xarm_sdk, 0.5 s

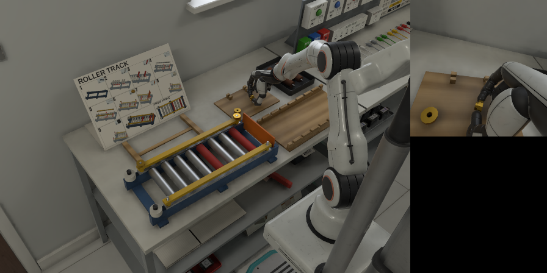R 710 -232 21, 7 25 -96, 93 -38 -4, 11, tips 25 43 154, 25 87 157, 9 63 89, -14 59 80, -31 59 73. Base. Camera -252 732 1106, 58 -42 -70, -59 -81 0
arm.set_servo_cartesian([710.1, -232.3, 20.7, -177.9, -15.1, 67.2])
arm.set_gripper_position(68)
arm.move_thumb(24.7, 42.8, 154.1)
arm.move_index(25.0, 87.1, 156.6)
arm.move_middle(9.3, 63.1, 89.4)
arm.move_ring(-13.9, 59.5, 80.4)
arm.move_little(-30.9, 59.3, 72.7)
base.move(0.0, 0.0, 0.0)

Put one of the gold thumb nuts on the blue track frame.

arm.set_servo_cartesian([707.3, -235.6, 27.3, -173.8, -0.9, 68.5])
arm.set_gripper_position(0)
arm.move_thumb(25.2, 47.1, 152.5)
arm.move_index(25.8, 82.8, 154.3)
arm.move_middle(9.3, 63.6, 88.8)
arm.move_ring(-14.6, 60.6, 79.9)
arm.move_little(-30.4, 59.3, 72.4)
base.move(0.0, -0.2, 0.0)
